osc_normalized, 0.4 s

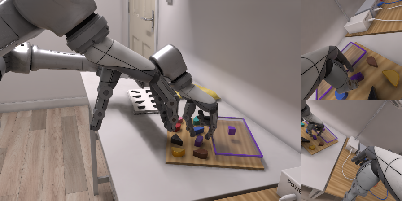R 504 -329 1023, 0 0 -100, 100 0 0, 104, tips 9 -10 133, 25 112 135, 7 113 135, -11 113 131. L 723 -58 841, 3 -1 -100, -89 46 -3, 14, tips 15 -29 134, 16 -71 135, 7 -47 80, -11 -44 72. Base. Camera 469 -774 1235, 14 92 -37, 99 -14 2

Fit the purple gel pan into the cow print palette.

[0.000, 0.000, 0.000, 0.000, 0.000, 0.000, -1.00, 0.000, 0.000, 0.000, 0.000, 0.000, 0.000, 0.000, 0.000, 0.000, 0.000, 0.000, 0.000, 0.001, 0.002, -0.081, 0.000, 0.000, 0.000, 0.74, 0.000, 0.000, 0.000, 0.000, 0.000, 0.000, 0.000, 0.000, 0.000, 0.000, 0.000, 0.000, 0.000, 0.000, 0.000]
